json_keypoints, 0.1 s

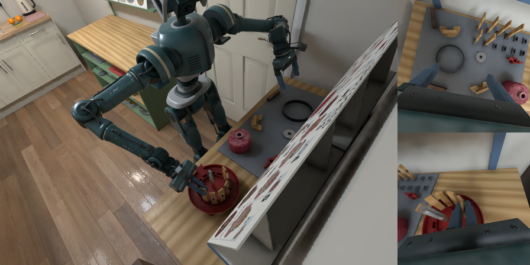R 470 -430 978, 76 20 -62, 25 -97 0, 9. L 462 200 1064, 42 -1 -91, -3 -100 0, 110. Base. Camera 758 -595 1701, -52 38 -76, 73 67 -16
{"right": {"points": [378.2, -453.3, 1052.3, 465.9, -415.8, 978.1, 473.2, -444.0, 978.1]}, "left": {"points": [411.4, 201.4, 1172.4, 459.9, 134.7, 1063.6, 464.2, 264.7, 1063.6]}, "base": [0.0, 0.0, 0.000]}

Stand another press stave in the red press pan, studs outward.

{"right": {"points": [378.5, -453.9, 1051.8, 467.3, -420.8, 977.6, 472.3, -440.2, 977.6]}, "left": {"points": [411.3, 201.4, 1172.2, 459.8, 134.7, 1063.5, 464.1, 264.7, 1063.5]}, "base": [0.0, 0.1, 0.000]}
